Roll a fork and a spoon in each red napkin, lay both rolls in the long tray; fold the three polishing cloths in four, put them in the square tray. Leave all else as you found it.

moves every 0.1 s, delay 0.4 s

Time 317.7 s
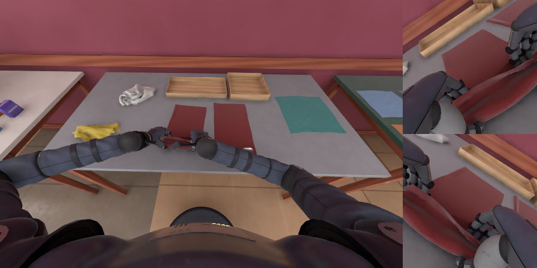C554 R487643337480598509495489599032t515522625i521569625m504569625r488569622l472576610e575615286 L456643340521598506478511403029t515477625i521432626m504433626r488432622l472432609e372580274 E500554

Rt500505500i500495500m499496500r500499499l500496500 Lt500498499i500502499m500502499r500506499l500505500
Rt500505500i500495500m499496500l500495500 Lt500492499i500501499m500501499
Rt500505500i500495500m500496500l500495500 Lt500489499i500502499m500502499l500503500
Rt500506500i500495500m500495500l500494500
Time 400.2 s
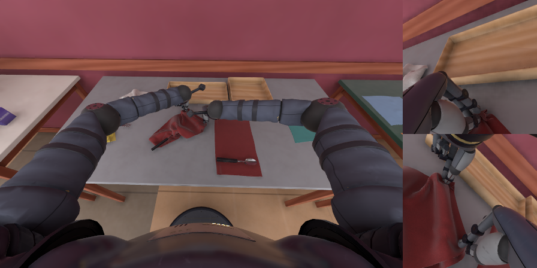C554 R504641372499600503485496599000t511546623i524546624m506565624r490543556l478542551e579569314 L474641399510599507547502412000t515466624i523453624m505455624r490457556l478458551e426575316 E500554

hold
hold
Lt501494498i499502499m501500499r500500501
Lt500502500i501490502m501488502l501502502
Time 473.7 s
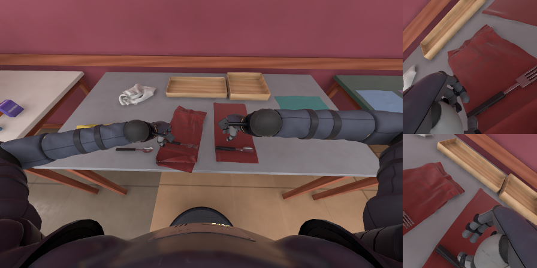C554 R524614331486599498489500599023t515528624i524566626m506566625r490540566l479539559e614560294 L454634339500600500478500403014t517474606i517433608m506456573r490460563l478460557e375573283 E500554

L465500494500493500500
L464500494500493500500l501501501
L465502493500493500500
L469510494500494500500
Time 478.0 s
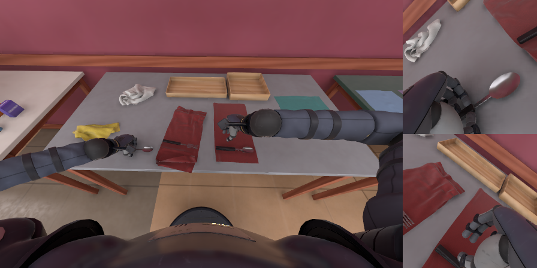C554 R524615331486599498489500599023t515528624i524566626m506566625r490540566l479539559e614560294 L414648333500600500496500400003t518467606i518441607m507456567r490460559l479461554e361565257 E500554

L500495500
hold
hold
L508499502500501500500
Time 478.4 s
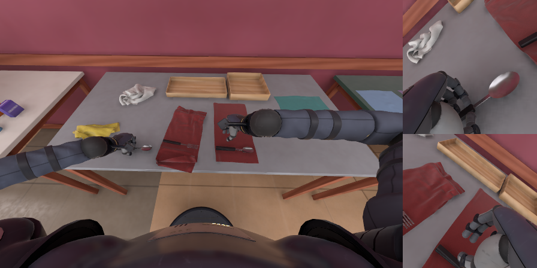C554 R524614331486599498489500599023t515528624i524566626m506566625r490540566l479539559e614560294 L414645333500600500496500400003t518467606i518442608m507456565r490459558l479459552e361564256 E500554

L517498503500502500500
L524498504500503500500e505507516
L529498505500504500500e507509520
L531498505500504500500e508510521
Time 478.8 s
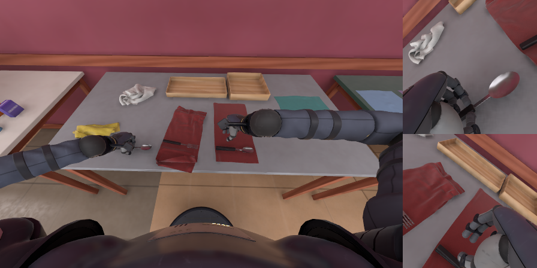C554 R524614331486599498489500599023t515528624i524566626m506566625r490540566l479539559e614560293 L414644333500600500496500400003t518467606i518442608m507456565r490458558l478459552e361563255 E500554

L531499503500504500500
L531499502500504500500
L531500502500505500500
L531500503500505500500
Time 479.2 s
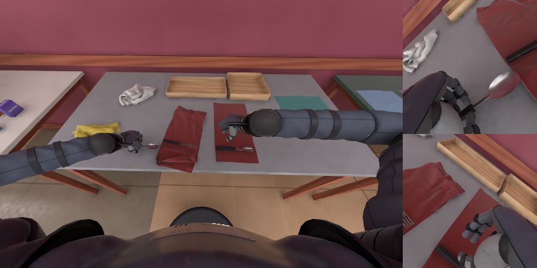C554 R524614331486599498489500599023t515528624i524566626m506566625r490540566l479539559e614560294 L424643334500600500491500400003t518467606i518442608m507456565r490458558l478459552e363566262 E500554

L531500503500504500500
L531500503500504500500
L531500502500505500500e515507522
L531499502500505500500
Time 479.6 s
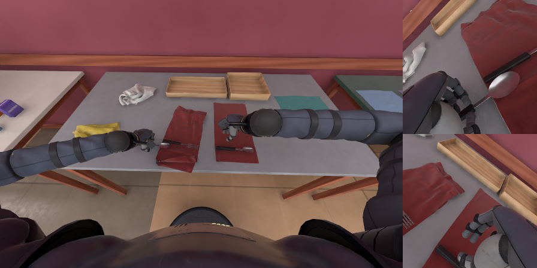C554 R524614331486599498489500599023t515528624i524566626m506566625r490540566l479539559e614560294 L438643336500600500485500401003t518467606i518442608m507456565r490458558l478459552e367571271 E500554

L531499503500505500500
L531501506
L528502509501502500500
L521501508
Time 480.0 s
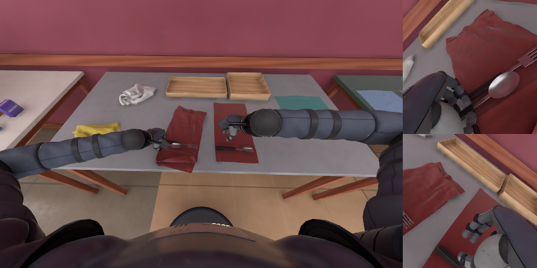C554 R524614331486599498489500599023t515528624i524566626m506566625r490540566l479539559e614560294 L452643337500600499478499403003t518467606i518442608m507456565r490458558l478459552e374576280 E500554

L513501506
L507500503
hold
hold
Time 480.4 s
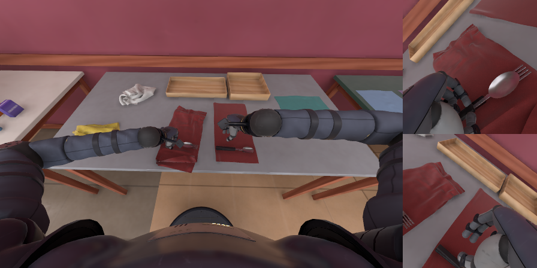C554 R524614331486599498489500599023t515528624i524566626m506566625r490540566l479539559e614560293 L465643339500600500472500404003t518467606i518442608m507456565r490458558l478459552e383581289 E500554

hold
L500501500
L500503500
L500504499499501500500
L500504499
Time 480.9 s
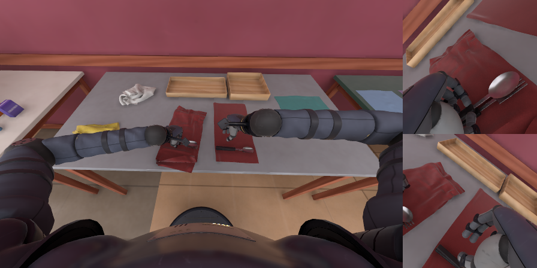C554 R524614331486599498489500599023t515528624i524566626m506566625r490540566l479539559e614560294 L469643341500600500472500404003t518467606i518442608m507456565r490458558l478459552e386582292 E500554

L499503499500501500500
L500502499
hold
hold
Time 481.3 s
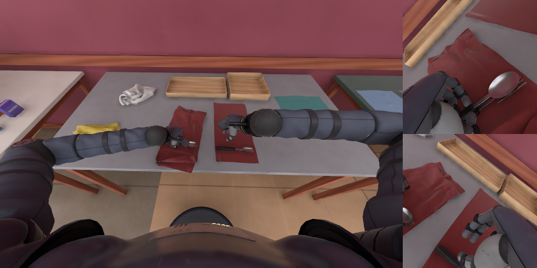C554 R524614331486599498489500599023t515528624i524566626m506566625r490540566l479539559e614560294 L469645341500600499472499404003t518467606i518442608m507456565r490458558l478459552e386583292 E500554

hold
Lt500499499i500502499
Lt499500500i500501500
Lt500502500i500498500
Lt500503500i500497500
Lt500505501i499496499
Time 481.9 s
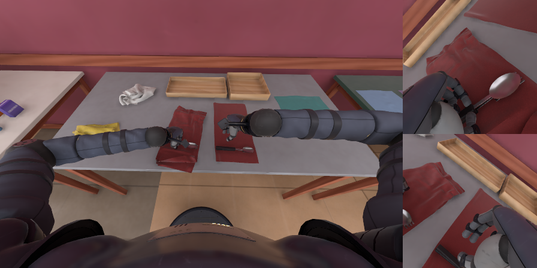C554 R524614331486599498489500599023t515528624i524566626m506566625r490540566l479539559e614560293 L469646341500600499471499404003t518467606i518442608m507456565r490458558l478459552e386583292 E500554

Lt500507502i499492500m500500502r500500502l500501502
Lt500506500i499492500m500501506r500502503l501502503
Lm500500506r500501506l501503503
Lm500500506l501502503
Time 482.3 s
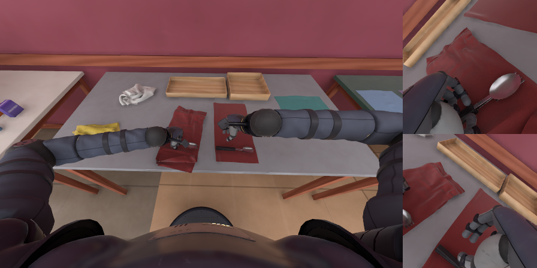C554 R524614331486599498489500599023t515528624i524566626m506566625r490540566l479539559e614560293 L469645341500600499471499404007t517469606i518439608m507456565r490458558l478459552e386583292 E500554

Li500499500l500500502
Lr500500502l500500502
Lm500500501r500500502l500500502
hold
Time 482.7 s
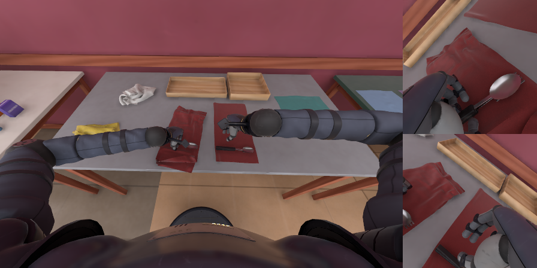C554 R524614331486599498489500599023t515528624i524566626m506566625r490540566l479539559e614560293 L469645341500600499471499404017t517476607i517431608m507457571r490460562l479461555e386583292 E500554

Lr500500501
Ll500499501
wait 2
L500494500
L500488500
L499482500
L498479499e495487502
